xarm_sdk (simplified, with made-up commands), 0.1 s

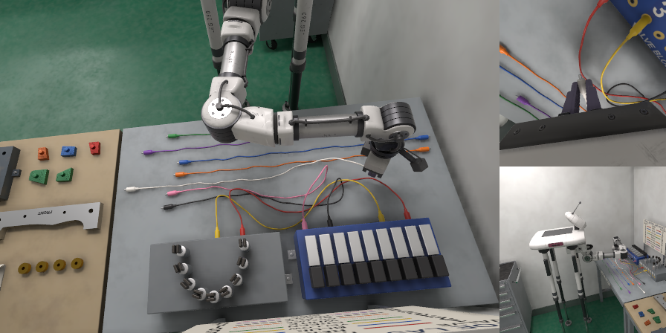R 618 368 73, 6 13 -99, 90 -43 0, 13. Base. Camera 945 106 824, -38 -10 -92, -10 99 -6
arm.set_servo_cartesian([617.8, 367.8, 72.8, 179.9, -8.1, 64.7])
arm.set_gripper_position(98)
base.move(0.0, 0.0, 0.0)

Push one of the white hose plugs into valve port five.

arm.set_servo_cartesian([637.8, 351.7, 73.8, 179.9, -8.1, 51.7])
arm.set_gripper_position(4)
base.move(0.1, 0.0, 0.0)
